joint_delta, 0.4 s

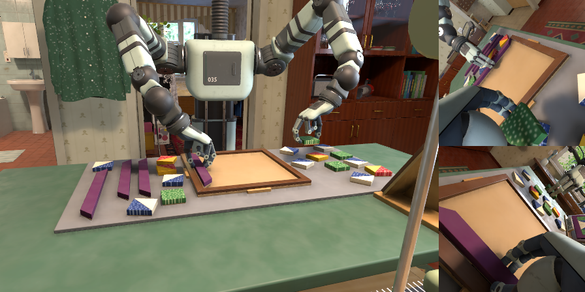R joints 116 22 23 88 -8 -40 -98, 498 -117 35, -2 2 -100, -11 99 2, 20, tips 13 22 104, 20 55 106, 5 55 105, -9 36 47. L joints 136 19 -10 105 -35 -32 -86, 454 210 86, 0 0 -100, -11 99 0, 45, tips 13 -9 105, 20 -67 105, 6 -67 105, -8 -36 47. Torso joints 680. Base. Camera 1228 -172 297, -95 14 -28, 15 99 1

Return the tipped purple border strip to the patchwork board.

R500500500500500500499503t500499500i500501500m500501500r500500500 L500500500500500500500485t501482498i499510498m500508498r500500500 B500500500
